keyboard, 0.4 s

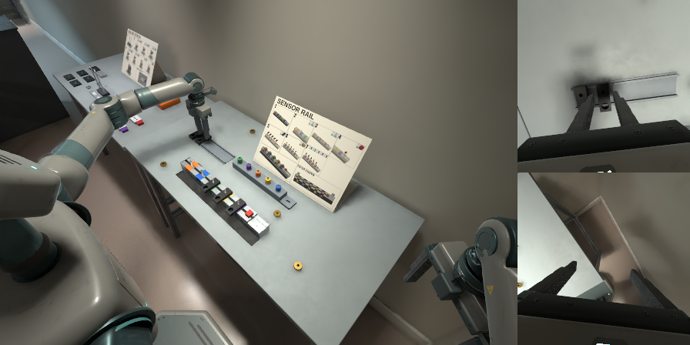R 328 570 166, 0 100 0, 7 0 -100, 128. L -274 768 1018, 0 100 0, 70 0 -71, 44. Base. Camera 814, -1 71 70, 100 1 0

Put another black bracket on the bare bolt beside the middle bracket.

L> f13
